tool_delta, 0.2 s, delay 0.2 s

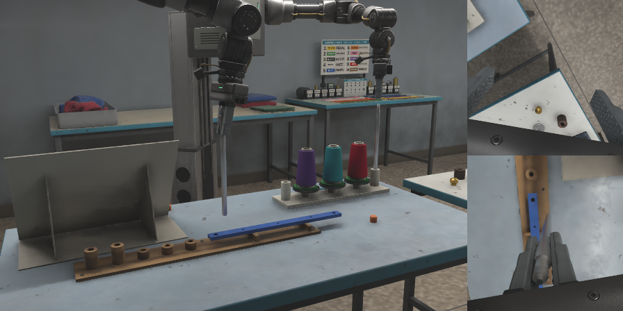R -30 189 1130, -16 98 -10, -54 0 84, 13. L 570 162 1763, 0 100 0, 35 0 94, 110. Camera 485, 0 22 98, 100 2 0

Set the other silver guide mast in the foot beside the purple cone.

R491504503500500500487 L500500500500500500500
